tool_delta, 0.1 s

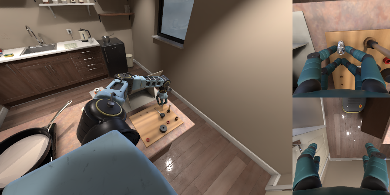R 493 301 -57, 0 100 0, -53 0 85, 112, tips 19 -66 131, 19 66 131, -19 66 131, -19 -66 131. L 124 620 555, 0 100 0, 48 0 -87, 15, tips 18 15 131, 19 -16 131, -19 -5 131, -19 7 131. Base. Head 58 45. Camera 1586, 0 71 71, 100 0 0

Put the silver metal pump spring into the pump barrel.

R500500500500500500500 L501500490500500500485t500496498i500507498m500507497r500492497 B500500500 E499500
